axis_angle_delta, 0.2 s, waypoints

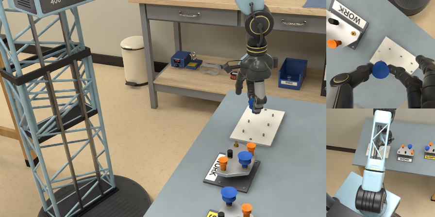R 665 293 998, 0 0 -100, -77 64 0, 29, tips 0 -27 175, 30 94 176, 0 25 178, -30 94 176. Camera 1327 -689 1709, -64 57 -52, 70 71 -8

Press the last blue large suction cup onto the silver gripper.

position: 0.5 -3.8 0.0; rotation: -0.66 0.71 -0.23 0.2; gripper: 1.4; thumb: 0.0 1.7 -0.6; index: 0.0 0.0 0.0; middle: 0.0 -2.6 -1.0; ring: 0.0 0.0 0.0
